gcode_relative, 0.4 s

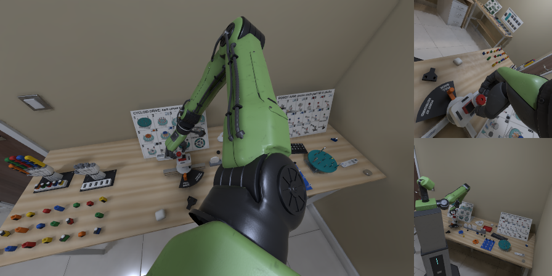R 407 -312 193, 5 -11 -99, 41 91 -8, 31, tips 15 24 124, 24 70 125, 6 70 125, -10 40 66. Base. Head -58 50. Camera 90 -66 757, 34 -54 -77, -85 -53 0

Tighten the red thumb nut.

G91 G1 X-0.6 Y-0.9 Z-0.9 A0.1 B-0.1 C0.2 S21.0
M100 (thumb) 0.2 4.5 0.0
M100 (index) -0.5 -6.9 -0.1
M100 (middle) 0.0 -6.0 0.1
